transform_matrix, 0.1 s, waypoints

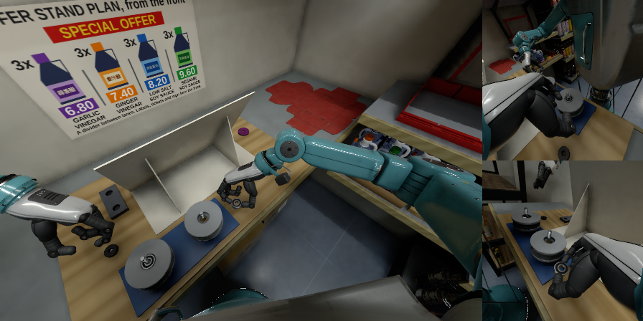R 357 -32 77, -42 21 -88, 45 89 0, 16, tips 17 21 106, 18 61 108, 7 44 67. L 268 262 160, -47 -6 -88, -13 99 0, 18, tips 17 -23 107, 17 -70 108, 6 -43 74. Base. Camera 130 -13 527, 65 -11 -75, -16 -99 0
right matrix: -0.789 0.446 -0.422 0.357 0.395 0.895 0.208 -0.032 0.471 -0.003 -0.882 0.077; gripper: 0.016; thumb: 0.017 0.021 0.106; index: 0.018 0.061 0.108; middle: 0.007 0.044 0.067
left matrix: -0.876 -0.130 -0.465 0.268 -0.114 0.991 -0.063 0.262 0.469 -0.002 -0.883 0.160; gripper: 0.018; thumb: 0.017 -0.023 0.107; index: 0.017 -0.070 0.108; middle: 0.006 -0.043 0.074
base: 0.000 0.000 0.000

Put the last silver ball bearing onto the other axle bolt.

right matrix: -0.791 0.444 -0.421 0.350 0.393 0.896 0.207 -0.004 0.469 -0.001 -0.883 0.102; gripper: 0.013; thumb: 0.017 0.023 0.106; index: 0.019 0.057 0.107
left matrix: -0.876 -0.131 -0.465 0.268 -0.114 0.991 -0.063 0.262 0.469 -0.002 -0.883 0.160; gripper: 0.019; thumb: 0.016 -0.022 0.107; index: 0.017 -0.071 0.108; middle: 0.006 -0.044 0.074
base: 0.000 -0.001 0.001
